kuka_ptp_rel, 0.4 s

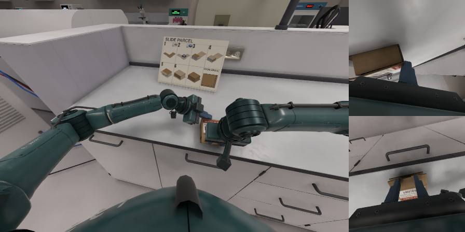R joints 89 41 -89 136 68 -95 99, 367 -125 950, 38 -4 -93, 9 100 -1, 36. L joints 69 22 -77 93 81 -40 -48, 499 -114 949, 20 -81 -55, 87 -10 48, 0. Torso joints 367. Base. Camera 112 7 1301, 73 6 -68, 8 -100 0

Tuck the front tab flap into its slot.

R: PTP_REL {A1 -1.22, A2 0.20, A3 -1.03, A4 -0.34, A5 -1.97, A6 0.78, A7 -0.26}
L: GRIP(0.4)
